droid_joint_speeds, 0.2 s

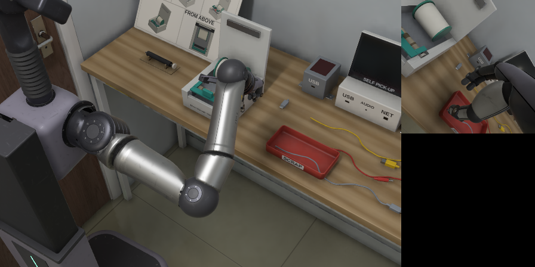R joints 125 104 82 120 -97 -82 20, 393 -379 180, -1 0 -100, 100 -7 -1, 37, tips 13 14 105, 20 64 105, 5 64 105, -9 34 56. Torso joints 725. Base. Camera -464 -795 1095, 56 38 -74, 51 -86 -5

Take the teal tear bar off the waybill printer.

[-0.13, -0.55, -0.22, 0.30, -0.34, 0.19, 1.01, 0.71, 0.002, 0.033, -0.005, 0.000, -0.013, -0.003, 0.000, -0.017, -0.005, 0.000, 0.000, 0.000, 0.000, 0.000, 0.000, 0.00]
